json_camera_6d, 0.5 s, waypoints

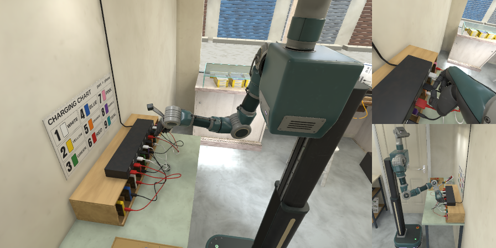R -153 51 1038, -50 72 47, 13 -48 87, 0, tips 17 38 107, 19 55 108, 6 43 74, -9 40 66, -21 39 60. Base. Camera 731, 3 -84 -54
{"arm": {"position": [-0.153, 0.051, 1.038], "rotation": [-0.857, -0.493, -0.149, 0.126, -0.481, 0.868], "gripper": 0.000, "thumb": [0.017, 0.038, 0.107], "index": [0.019, 0.055, 0.108], "middle": [0.006, 0.043, 0.074], "ring": [-0.009, 0.040, 0.066], "little": [-0.021, 0.039, 0.060]}, "base": [0.000, 0.000, 0.000]}

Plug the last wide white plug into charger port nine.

{"arm": {"position": [-0.153, 0.062, 1.004], "rotation": [-0.857, -0.492, -0.150, 0.124, -0.481, 0.868], "gripper": 0.003, "thumb": [0.017, 0.034, 0.107], "index": [0.018, 0.061, 0.108], "middle": [0.006, 0.043, 0.074], "ring": [-0.009, 0.040, 0.066], "little": [-0.021, 0.039, 0.059]}, "base": [0.000, 0.000, -0.002]}
